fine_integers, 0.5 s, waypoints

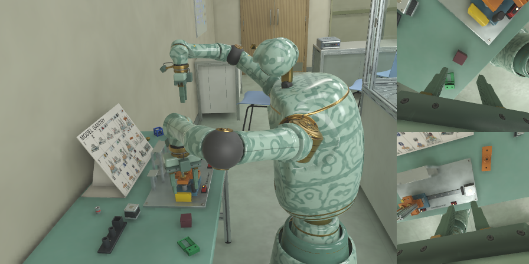R 541 -241 299, 1 1 -100, 0 -100 -1, 33. L 459 233 141, -2 1 -100, -91 -42 1, 60. Base. Camera 234 1140 704, 17 -91 -37, -99 -15 -8
54136,-24117,29919,-31332,-58,-135,3266,45917,23299,14070,-26409,16954,346,5998,0,0,0

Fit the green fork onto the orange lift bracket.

54133,-24100,29911,-31339,-58,-134,3266,42631,35665,3817,-27837,12575,2875,5998,-1,-1,-1
